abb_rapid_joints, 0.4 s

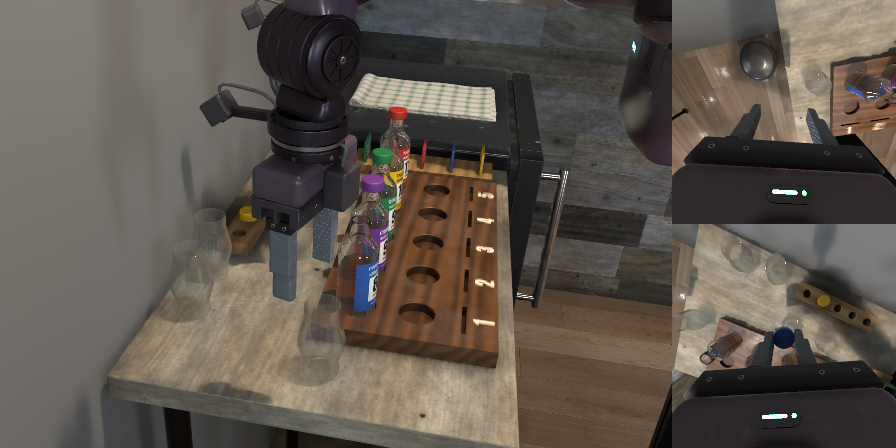R joints 112 4 -111 77 -67 17 137, 561 46 1060, 18 9 -98, 47 -88 0, 29. L joints 126 60 -127 101 -83 16 110, 474 353 1056, 0 0 -100, -27 -96 0, 66. Torso joints 779. Base. Camera 351 894 1414, 15 -86 -49, -98 -19 4
T_ROB_R: MoveAbsJ [112.2,3.7,-111.4,76.7,-66.8,17.2,137.2], vmax, fine, tool0;
T_ROB_R: g_MoveTo 28.7;
T_ROB_L: MoveAbsJ [126.5,60.0,-126.5,100.6,-82.6,16.1,110.4], vmax, fine, tool0;
T_ROB_L: g_MoveTo 65.6;
Set_torso [779.5];
Set_base [0.0,0.0,0.0];

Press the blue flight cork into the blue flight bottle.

T_ROB_R: MoveAbsJ [113.7,-4.2,-108.8,76.3,-66.6,19.1,136.3], vmax, fine, tool0;
T_ROB_R: g_MoveTo 0.0;
T_ROB_L: MoveAbsJ [126.6,60.0,-126.4,100.6,-82.8,16.2,110.5], vmax, fine, tool0;
Set_torso [778.5];
